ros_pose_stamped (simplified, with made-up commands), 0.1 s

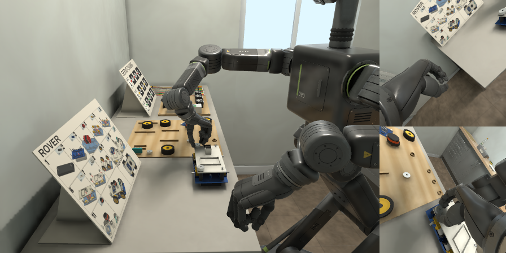R 415 -149 87, 0 1 -100, -90 -44 0, 26, tips 15 26 125, 23 68 125, 7 67 126, -10 41 66, -22 39 59. L 429 383 151, 0 0 -100, -91 42 0, 5, tips 15 -37 124, 24 -56 125, 6 -57 125, -10 -40 66, -22 -39 60. Base. Camera 641 809 551, -18 -91 -38, -98 20 0
right_pose: {position: {x: 0.4154, y: -0.1485, z: 0.0868}, orientation: {x: -0.847, y: 0.531, z: 0.005, w: 0.004}}
right_gripper: {position: 0.0260}
right_thumb: {thumb_x: 0.0151, thumb_y: 0.0265, thumb_z: 0.1246}
right_index: {index_x: 0.0233, index_y: 0.0677, index_z: 0.1251}
right_middle: {middle_x: 0.0066, middle_y: 0.0671, middle_z: 0.1255}
right_ring: {ring_x: -0.0100, ring_y: 0.0406, ring_z: 0.0660}
right_little: {little_x: -0.0217, little_y: 0.0395, little_z: 0.0595}
left_pose: {position: {x: 0.4287, y: 0.3829, z: 0.1512}, orientation: {x: 0.538, y: -0.843, z: 0.000, w: 0.002}}
left_gripper: {position: 0.0052}
left_thumb: {thumb_x: 0.0152, thumb_y: -0.0367, thumb_z: 0.1239}
left_index: {index_x: 0.0239, index_y: -0.0565, index_z: 0.1254}
left_middle: {middle_x: 0.0063, middle_y: -0.0572, middle_z: 0.1248}
left_ring: {ring_x: -0.0100, ring_y: -0.0402, ring_z: 0.0658}
left_little: {little_x: -0.0216, little_y: -0.0391, little_z: 0.0600}
base: {forward: 0.0000, left: 0.0000, turn_left: 0.000}

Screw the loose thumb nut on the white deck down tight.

right_pose: {position: {x: 0.4163, y: -0.1494, z: 0.0840}, orientation: {x: -0.890, y: 0.455, z: -0.003, w: 0.000}}
right_gripper: {position: 0.0174}
right_thumb: {thumb_x: 0.0151, thumb_y: 0.0315, thumb_z: 0.1246}
right_index: {index_x: 0.0233, index_y: 0.0637, index_z: 0.1251}
right_middle: {middle_x: 0.0066, middle_y: 0.0611, middle_z: 0.1255}
right_ring: {ring_x: -0.0100, ring_y: 0.0403, ring_z: 0.0656}
right_little: {little_x: -0.0213, little_y: 0.0395, little_z: 0.0589}
left_pose: {position: {x: 0.4287, y: 0.3826, z: 0.1512}, orientation: {x: 0.538, y: -0.843, z: 0.000, w: 0.001}}
left_gripper: {position: 0.0053}
left_thumb: {thumb_x: 0.0152, thumb_y: -0.0360, thumb_z: 0.1242}
left_index: {index_x: 0.0238, index_y: -0.0560, index_z: 0.1250}
left_middle: {middle_x: 0.0056, middle_y: -0.0566, middle_z: 0.1251}
left_ring: {ring_x: -0.0101, ring_y: -0.0400, ring_z: 0.0662}
left_little: {little_x: -0.0214, little_y: -0.0392, little_z: 0.0600}
